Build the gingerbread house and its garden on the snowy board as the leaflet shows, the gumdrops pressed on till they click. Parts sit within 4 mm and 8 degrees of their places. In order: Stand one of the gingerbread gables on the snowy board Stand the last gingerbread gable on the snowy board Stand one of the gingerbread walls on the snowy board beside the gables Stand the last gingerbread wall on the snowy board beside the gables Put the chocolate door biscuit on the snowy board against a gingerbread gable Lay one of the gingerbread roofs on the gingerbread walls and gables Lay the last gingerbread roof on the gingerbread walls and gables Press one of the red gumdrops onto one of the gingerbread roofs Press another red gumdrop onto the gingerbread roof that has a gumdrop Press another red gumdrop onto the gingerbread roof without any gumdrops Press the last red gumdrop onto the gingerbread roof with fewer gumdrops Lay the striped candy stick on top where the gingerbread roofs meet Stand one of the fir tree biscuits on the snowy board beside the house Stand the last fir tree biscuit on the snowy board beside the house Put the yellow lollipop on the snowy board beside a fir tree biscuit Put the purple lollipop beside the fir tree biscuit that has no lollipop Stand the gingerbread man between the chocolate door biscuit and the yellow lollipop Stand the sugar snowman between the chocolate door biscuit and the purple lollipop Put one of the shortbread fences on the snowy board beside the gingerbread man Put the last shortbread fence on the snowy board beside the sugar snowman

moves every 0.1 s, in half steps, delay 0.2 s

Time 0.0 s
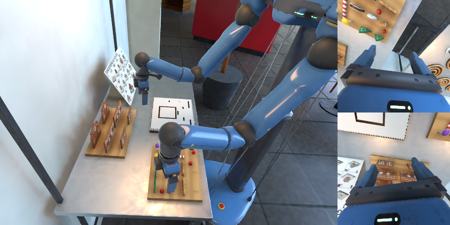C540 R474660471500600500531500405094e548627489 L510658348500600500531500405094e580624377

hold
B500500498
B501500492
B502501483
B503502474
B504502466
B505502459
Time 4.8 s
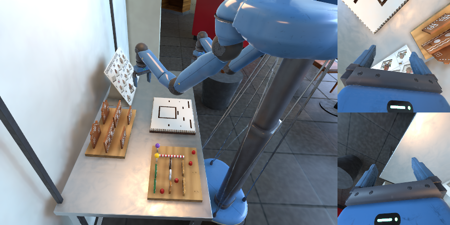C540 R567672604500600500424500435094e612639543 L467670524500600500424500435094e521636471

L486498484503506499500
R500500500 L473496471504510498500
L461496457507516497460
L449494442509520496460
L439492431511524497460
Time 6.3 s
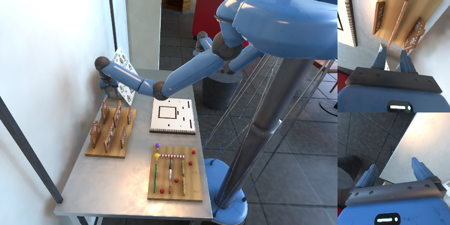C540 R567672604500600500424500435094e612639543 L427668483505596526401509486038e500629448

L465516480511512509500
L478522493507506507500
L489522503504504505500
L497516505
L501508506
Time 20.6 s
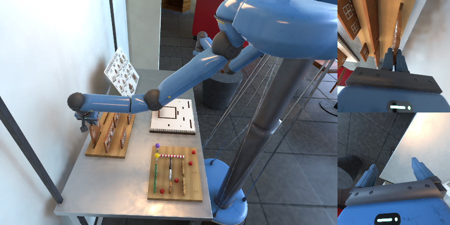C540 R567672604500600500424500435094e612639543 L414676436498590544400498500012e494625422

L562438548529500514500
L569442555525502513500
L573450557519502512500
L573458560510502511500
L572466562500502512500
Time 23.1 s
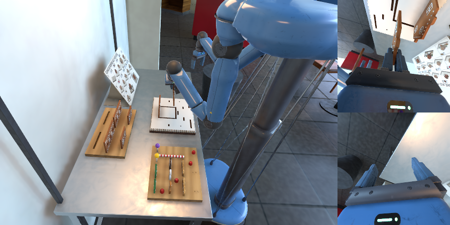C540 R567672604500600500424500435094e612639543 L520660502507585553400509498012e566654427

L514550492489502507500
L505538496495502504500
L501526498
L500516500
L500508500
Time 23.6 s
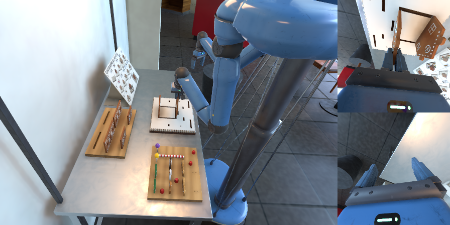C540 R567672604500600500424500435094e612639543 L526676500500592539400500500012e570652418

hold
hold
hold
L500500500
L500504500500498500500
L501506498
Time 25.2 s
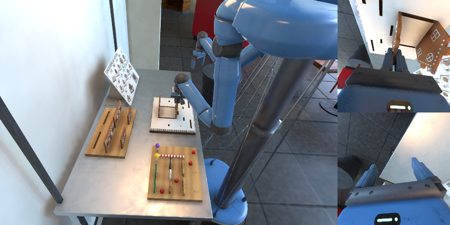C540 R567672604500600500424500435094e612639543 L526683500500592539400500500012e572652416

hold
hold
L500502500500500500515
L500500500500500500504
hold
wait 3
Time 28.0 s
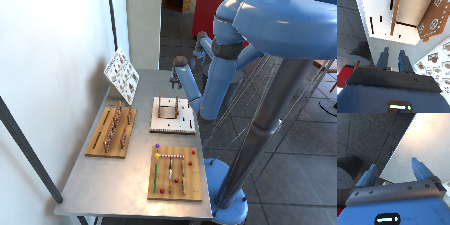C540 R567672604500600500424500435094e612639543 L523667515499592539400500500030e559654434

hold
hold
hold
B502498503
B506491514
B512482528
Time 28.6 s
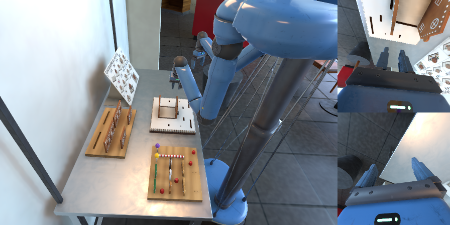C540 R567672604500600500424500435094e612639543 L523667515499592539400500500030e559654434

B519474542
B525467553
B529462562
B532459568
B533458570
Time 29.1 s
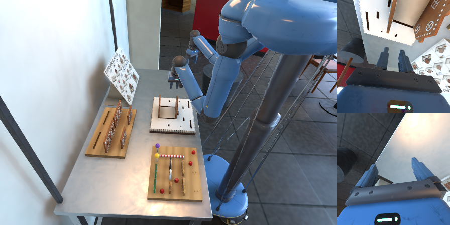C540 R551672610500600501433500426094e603639555 L518666516494592539401500487030e564654441

B532459569
B529463564
B525468556
B520473545
B514481532
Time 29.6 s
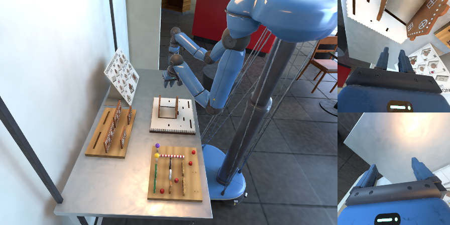C540 R516672618500600500454500411094e581639578 L508667518485592536408500462030e573654456

B507490517
hold
hold
hold
hold
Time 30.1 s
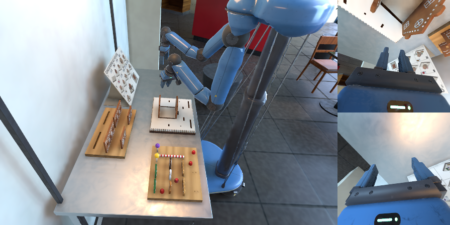C540 R501673618500600500464500407094e570639584 L504667518481592534412500452030e575654463

hold
hold
hold
hold
hold
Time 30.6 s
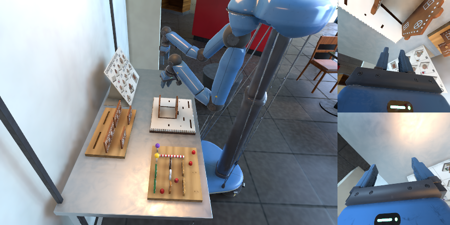C540 R502672617500600500464500407094e570639584 L505667518481592534412500452030e575654463

hold
L493500495500502500500
L482502489502506499508
L468504479503510498500
L451506466504514500500
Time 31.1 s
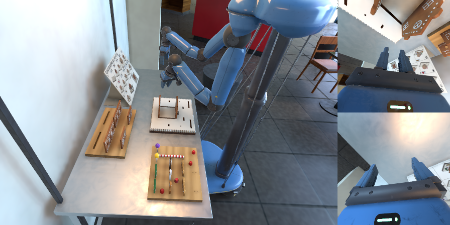C540 R502672617500600500464500407094e570639584 L504667517481592534412500453030e575654463

L436508452505520501500
L426508443504522502500
L420512440502522503500
L417518439500522504500
L416520437494520506500
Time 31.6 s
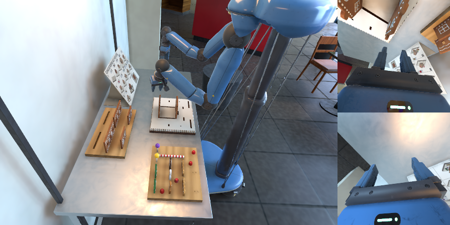C540 R502672617500600500464500407094e570639584 L489669507487590541405501467038e565653465

L418522436489518504500
L419526435483520503500
L422528436477520499500
L431528443473518497500
L444530454473516497500
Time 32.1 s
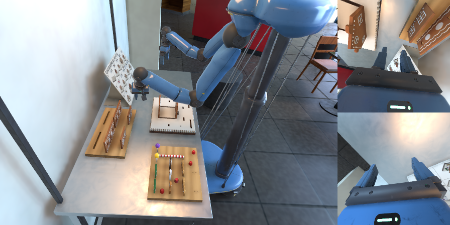C540 R502672617500600500464500407094e570639584 L466675489493593537401497488038e545648463

L462534469480512498500
L478536482485508497500
L492530493
L498520501
L502512503
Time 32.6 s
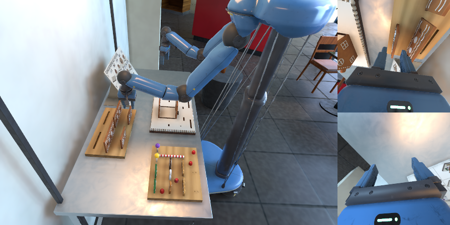C540 R502672617500600500464500407094e570639584 L452684478501598519400500502038e530641464

hold
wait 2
L500500500
hold
L499506503
L499512505
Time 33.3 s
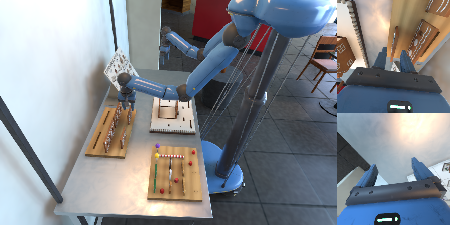C540 R502672617500600500464500407094e570639584 L452687478500598518400500502038e531642464

L499522505
L499532507
L501534506
L500528504
L500520504
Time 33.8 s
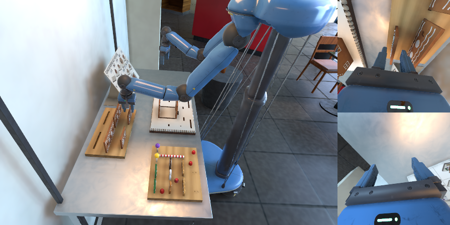C540 R502672617500600500464500407094e570639584 L452692480500598518400500502038e531642465

L501514502
hold
hold
L500500500500500500462
L500500500
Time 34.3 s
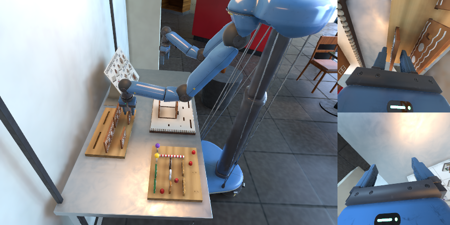C540 R502672617500600500464500407094e570639584 L452698480500598518400500502038e531642465

hold
hold
hold
hold
L500498500
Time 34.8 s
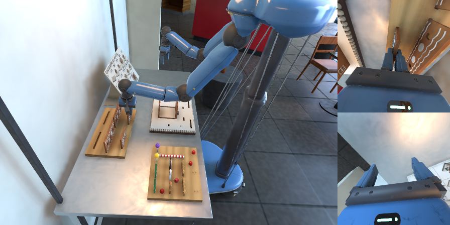C540 R502672617500600500464500407094e570639584 L452698481500598518400500502011e531642465

L500490500
L500480500
L501470502
L503464505500498500500
L512458516502490499500
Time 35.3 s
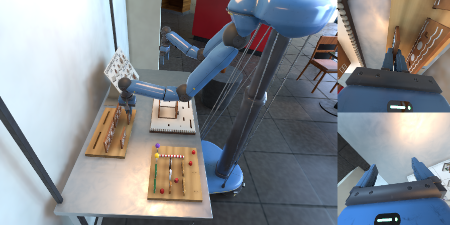C540 R502672617500600500464500407094e570639584 L452695481500598518400500502011e531642465

L521454529505480497500
L532456544507472496500
L538460554508468498500
L540464558508466498500
L542466561510464497500
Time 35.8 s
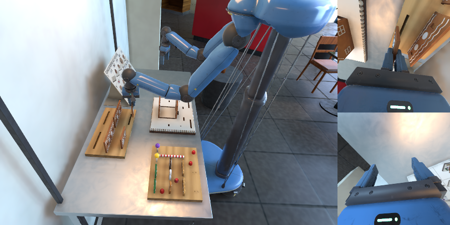C540 R502672617500600500464500407094e570639584 L457683488498598521401501485011e534644466

L541466564508464498500
L540466567509464500500
L543470567507464500500
L545474567507464500500
L546478561505464501500
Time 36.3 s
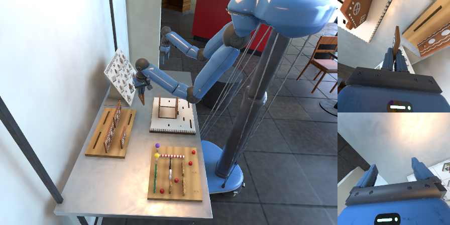C540 R502672617500600500464500407094e570639584 L469674506490596526412505452011e544648470

L545484555504464502500
L545492546504464502500
L547496538502464503500
L549502530501464502500
L548506523500464500500
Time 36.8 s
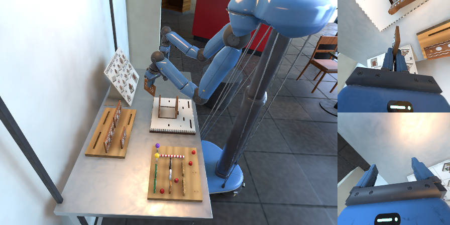C540 R502672617500600500464500407094e570639584 L482669521479595524434505425011e555651473

L549510518499464498500
L550514511499464498500
L551520501498464497500
L554526494498464492500
L555532487496466489500
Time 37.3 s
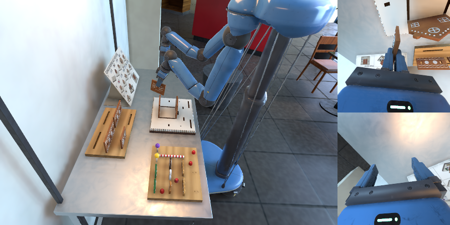C540 R502672617500600500464500407094e570639584 L495672526472595515465504407011e565653471

L552536482495468487500
L548538479494472485500
L539538475493478488500
L524536477495486491500
L512532481500492496500
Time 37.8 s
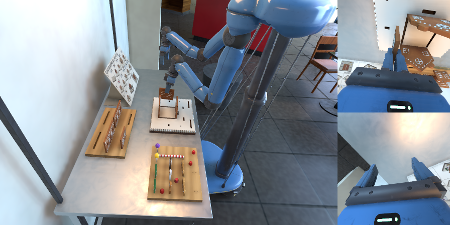C540 R502672617500600500464500407094e570639584 L509682522480598502495501400011e572654467

L505522485
L501516490500500500500
L500508496
hold
hold
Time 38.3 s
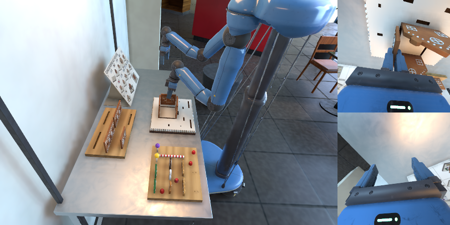C540 R502672617500600500464500407094e570639584 L512689517483599500500500400011e576654463

L502500499
L501502495498500501500
L501502493
L501502490
L501502490
L501502490
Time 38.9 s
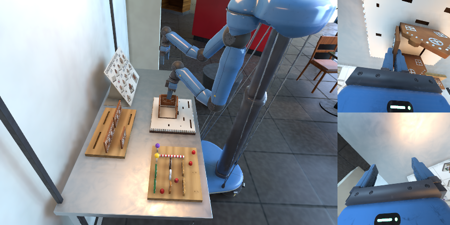C540 R502672617500600500464500407094e570639584 L512689516482598499500499400011e576654462

L500502491
L499504494
L501506497
L502508499
L502510499
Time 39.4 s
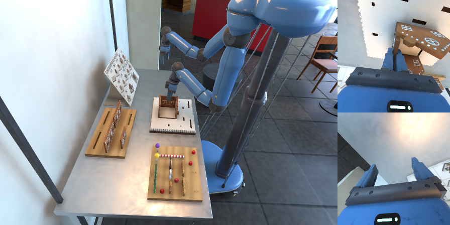C540 R502672617500600500464500407094e570639584 L512690514482598499500499400011e578654461

L500510500
L500510500
L500508500
L502508499
L502508499
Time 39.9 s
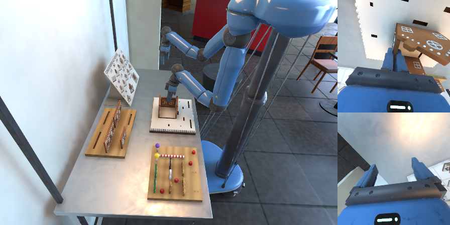C540 R502672617500600500464500407094e570639584 L512693514482598499500499400011e578654460

hold
L500502500
hold
hold
L500500500
hold
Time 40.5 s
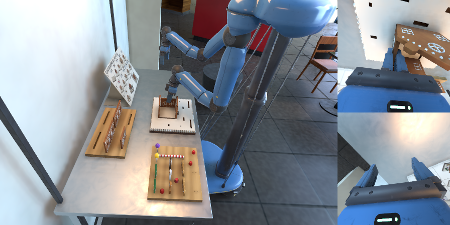C540 R502672617500600500464500407094e570639584 L512695514482598499500499400011e578654460

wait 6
L500500500500500500515
L500500500500500500505
hold
hold
L500498500
L502490499
L504480500500500500510
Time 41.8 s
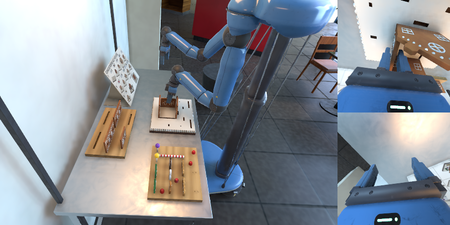C540 R502672617500600500464500407094e570639584 L512695514482598499500499400016e578654460

L507466501
L506454499
L501450490504494502500
L495450480507488505515
L487452466511480507500
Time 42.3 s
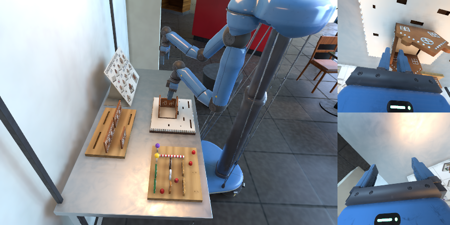C540 R502672617500600500464500407094e570639584 L513686514482598500500500400026e578654461

L480454456515474510500
L474458450514470513500
L469464446511468512500
L461470444509468508500
L453478442507466508500
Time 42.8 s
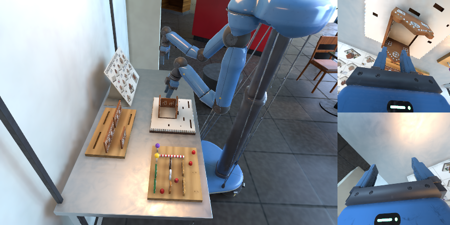C540 R502672617500600500464500407094e570639584 L508674503473596507523513403038e582654458

L446488438503464505500
L442496434499464503500
L438502432496464500500
L435506431496464498500
L434508429497466495500
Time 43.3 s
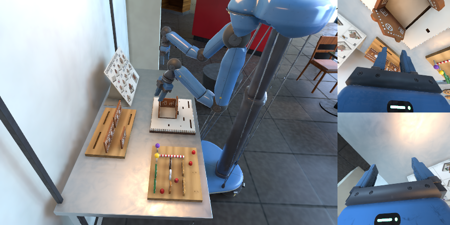C540 R502672617500600500464500407094e570639584 L494670485467594500552519417038e579654461

L435510427497464495500
L438512427497464495500
L440512431499466494500
L441512432501466493500
L444512435501464493500
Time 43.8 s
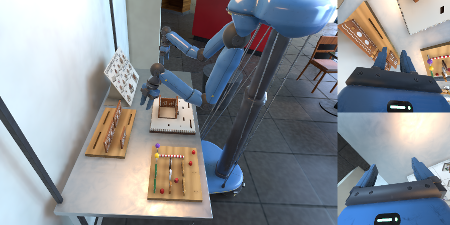C540 R502672617500600500464500407094e570639584 L476672466474596488578514439038e563653464

L446514438501464493500
L447516440502466492500
L452516444502466492500
L456516447500466491500
L460520449500468491500
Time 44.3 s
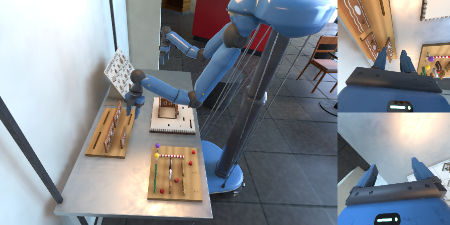C540 R502672617500600500464500407094e570639584 L460677448487598484595508469038e545648461

L465522455501470493500
L475528464501476495500
L485532474500484496500
L494526485
L499518494
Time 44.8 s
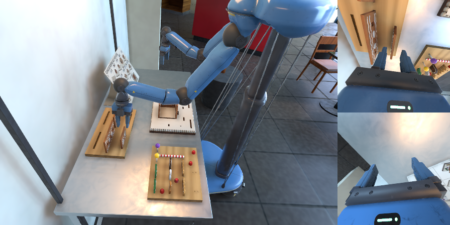C540 R502672617500600500464500407094e570639584 L451684436499598482600500496038e530641456

L502508499501500502500
L502502499
L500500500
hold
hold
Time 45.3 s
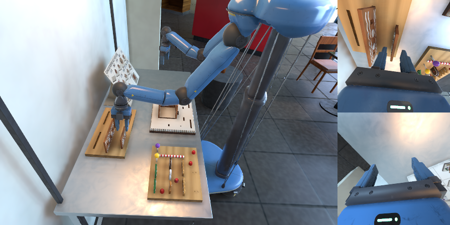C540 R502672617500600500464500407094e570639584 L451687435500598482600500498038e529640455

L500500500
L502506499
L502512499
L502524496
L501532493
L501534493
L500528496
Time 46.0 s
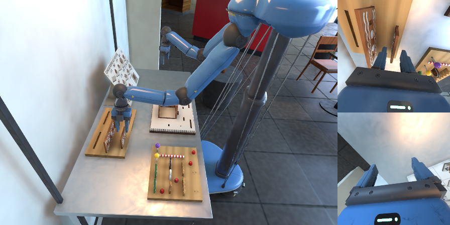C540 R502672617500600500464500407094e570639584 L451690434500598482600500498038e530641455

L501520497
L501512497
L502506499
hold
L500500500
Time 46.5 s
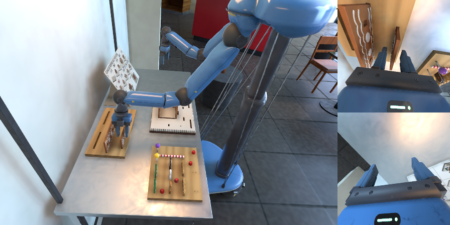C540 R502672617500600500464500407094e570639584 L451697433500598482600500498038e530641455

L500500500500500500462
hold
L500498500
hold
hold
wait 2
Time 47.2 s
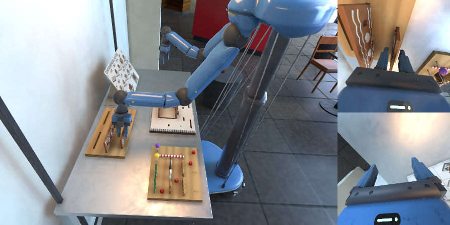C540 R502672617500600500464500407094e570639584 L451698433500598482600500498022e530641455

hold
L500494500
L500486500
L500478500
L503470501
L507464505500504500500
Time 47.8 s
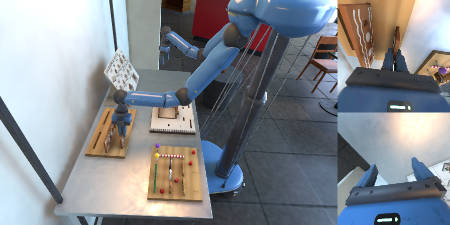C540 R502672617500600500464500407094e570639584 L451696433500598482600500498011e530641455

L515466510501512497500
L526472517500522496500
L534478524500528496500
L540484530501532495500
L543488531501534495500
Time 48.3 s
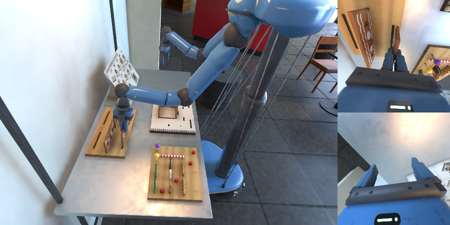C540 R502672617500600500464500407094e570639584 L454688435499598482599499488011e533642456

L547490533501534497500
L548492535500534500500
L548492535501536502500
L550492536500536504500
L552494539500534504500
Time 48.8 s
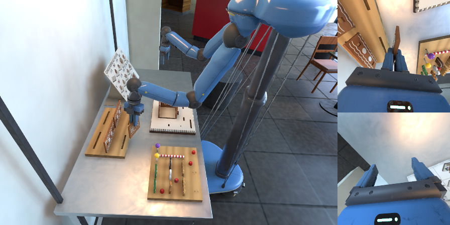C540 R502672617500600500464500407094e570639584 L466685444496599483590496457011e545648459

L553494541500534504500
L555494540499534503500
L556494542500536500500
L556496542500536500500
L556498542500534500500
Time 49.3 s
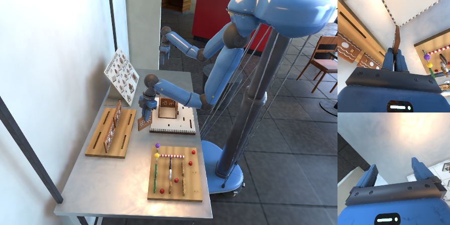C540 R502672617500600500464500407094e570639584 L481683455487598486570500429011e564653462

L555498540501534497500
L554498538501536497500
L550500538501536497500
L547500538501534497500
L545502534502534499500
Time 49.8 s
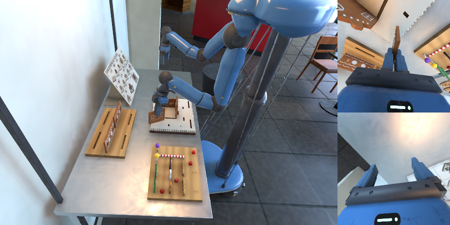C540 R502672617500600500464500407094e570639584 L496682466483598491542499409011e580654461

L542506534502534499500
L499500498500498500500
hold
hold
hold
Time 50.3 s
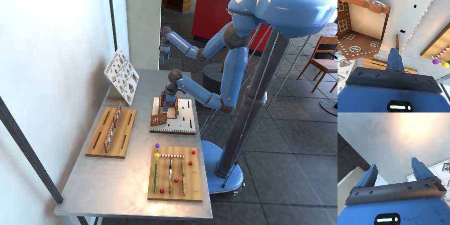C540 R502672617500600500464500407094e570639584 L505682473482598495521499402000e588653459

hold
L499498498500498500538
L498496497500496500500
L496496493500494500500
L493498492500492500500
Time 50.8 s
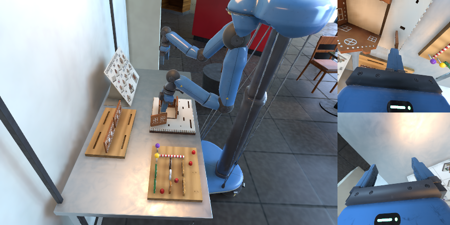C540 R502672617500600500464500407094e570639584 L504682472483598495524499403000e587653460

L492498493500490500500
L493496495502492499500
L494496494502492499500
L496498493500492500500
L496498493500492500500
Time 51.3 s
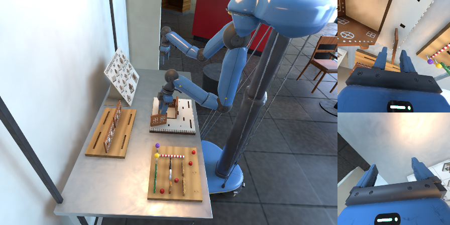C540 R502672617500600500464500407094e570639584 L502681470484598494531499405038e585654460

L493498492500492500500
L494498494500492500500
L495498496500494500500
hold
hold
